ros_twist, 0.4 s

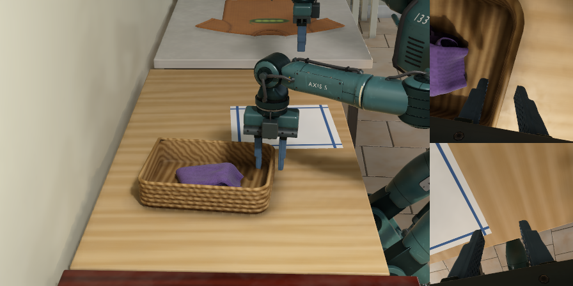R 384 -173 159, 0 0 -100, -10 -99 0, 48. L 477 362 69, 2 0 -100, -100 10 -2, 36. Base. Camera 507 1676 758, 6 -90 -44, -100 -6 -2

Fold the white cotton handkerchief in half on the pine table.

right_twist: {linear: {x: 0.009, y: 0.018, z: -0.016}, angular: {x: 0.00, y: 0.00, z: -0.53}}
right_gripper: {position: 0.042}
left_twist: {linear: {x: -0.001, y: 0.001, z: 0.057}, angular: {x: 0.00, y: 0.00, z: 0.00}}
left_gripper: {position: 0.036}
cmd_vel: {linear: {x: 0.000, y: 0.000}, angular: {z: 0.000}}
